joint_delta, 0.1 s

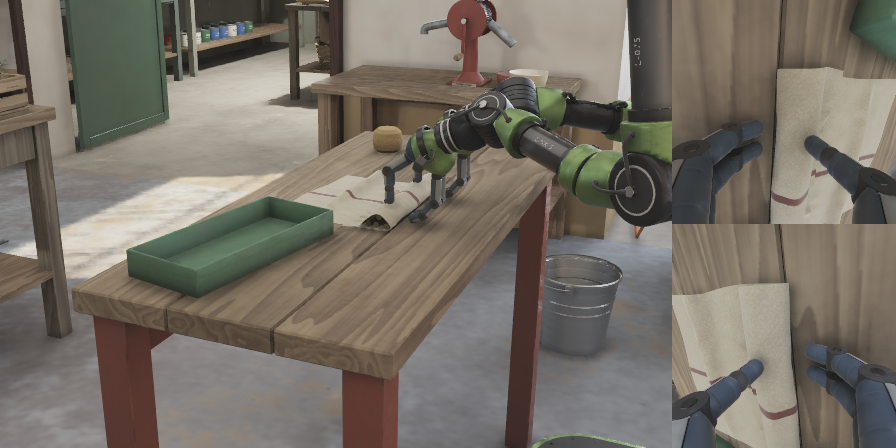R joints -35 -18 119 -43 -49 -133, 456 -71 32, 43 0 -90, -90 0 -43, 41, tips 0 -29 145, 12 29 147, -12 29 147. L joints -34 -19 120 -43 -49 -133, 455 79 31, 43 1 -90, 90 0 43, 39, tips 0 28 145, 12 -28 146, -12 -28 146. Torso joints 599. Base. Camera -87 1468 511, 41 -85 -33, -90 -44 -1

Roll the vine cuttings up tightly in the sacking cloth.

R503500488479523521496t500503499i500498500m500498500 L500500488476521525497t500498500i500501500m500501500 B500500500
